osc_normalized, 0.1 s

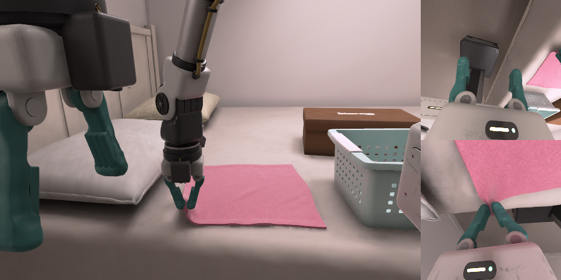R 422 -353 51, 1 0 -100, -99 -16 -1, 3. L 399 -53 237, 0 0 -100, 0 -100 0, 72. Camera 282 81 312, 19 -94 -29, -98 -19 -4

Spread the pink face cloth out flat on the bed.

[-0.097, -0.038, 0.072, 0.000, 0.000, 0.000, 1.00, -0.002, 0.000, 0.001, 0.000, 0.000, 0.000, -1.00]
